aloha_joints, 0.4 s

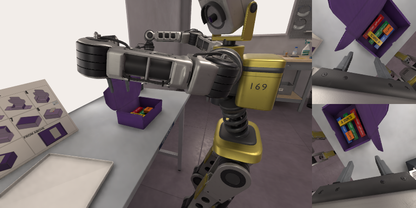R joints 113 44 -106 82 115 -88 -43, 501 -222 239, -2 18 -98, 98 -17 -5, 64. L joints 103 33 -94 92 104 -82 -2, 482 94 214, 7 -19 -98, -87 -49 3, 64. Torso joints 444. Base. Camera 10 643 438, 42 -82 -40, -90 -44 -3
[1.806, 0.581, -1.632, 1.608, 1.808, -1.433, -0.035, 0.58, 1.975, 0.764, -1.842, 1.433, 2.008, -1.531, -0.754, 0.58, 0.444, 0.000, 0.000, 0.000]

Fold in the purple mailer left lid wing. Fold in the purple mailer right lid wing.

[1.810, 0.445, -1.600, 1.198, 1.899, -1.638, -0.671, 0.58, 1.923, 0.518, -1.857, 1.019, 2.039, -1.642, -1.069, 0.58, 0.444, 0.000, 0.000, 0.000]
